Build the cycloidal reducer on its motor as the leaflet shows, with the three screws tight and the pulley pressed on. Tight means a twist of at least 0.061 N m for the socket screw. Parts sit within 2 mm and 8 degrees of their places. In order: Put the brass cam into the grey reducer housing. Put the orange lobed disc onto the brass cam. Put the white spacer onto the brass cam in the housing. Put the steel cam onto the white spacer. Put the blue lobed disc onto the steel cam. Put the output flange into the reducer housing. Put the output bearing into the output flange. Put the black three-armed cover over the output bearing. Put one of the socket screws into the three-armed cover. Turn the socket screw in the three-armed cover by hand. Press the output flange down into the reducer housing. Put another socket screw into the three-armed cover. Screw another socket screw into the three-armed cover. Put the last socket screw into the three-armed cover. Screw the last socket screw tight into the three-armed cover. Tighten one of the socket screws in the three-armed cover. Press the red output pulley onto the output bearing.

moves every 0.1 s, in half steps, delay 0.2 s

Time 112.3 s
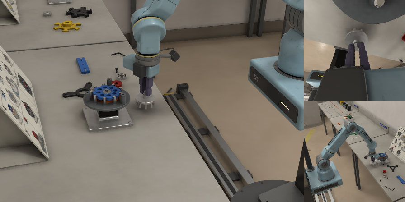C529 R501670565500600499426500567010e549554582

R500448498500510500500
R498448498500510500500
R486452493500512500500
R473462488500516498500
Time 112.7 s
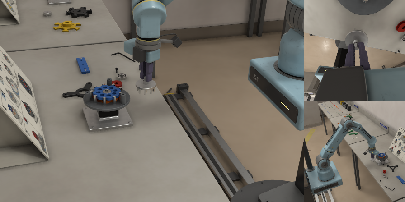C529 R501656564500600500431500573010e557546583

R469468486500518498500
R467470484500518500500
R461482480500520500500
R451498475500524500500
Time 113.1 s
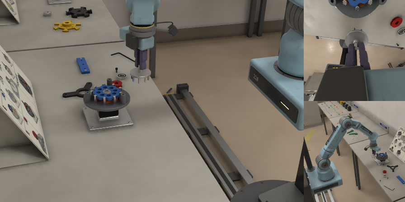C529 R496648562500600500440500580010e557547581

R447504475500526500500
R447502475500526502500
R447502475500524502500
R449506475498522500500
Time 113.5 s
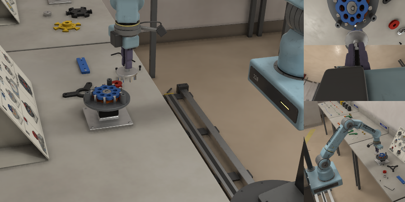C529 R487647557501600500454500589010e552552577

R459514481498514500500
R473524488
R486526493
R496520498
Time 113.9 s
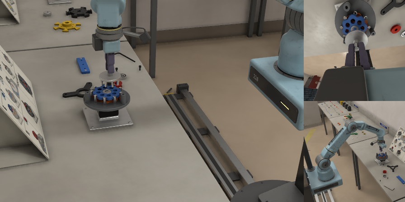C529 R476648552500600500468501595010e546560573

R500510500
hold
hold
hold
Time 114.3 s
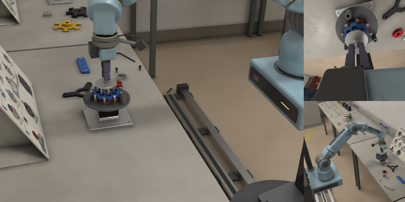C529 R474653551500600499468501595010e544564572

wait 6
R502500502
R502502504
R500504502
R500504500
R500504500
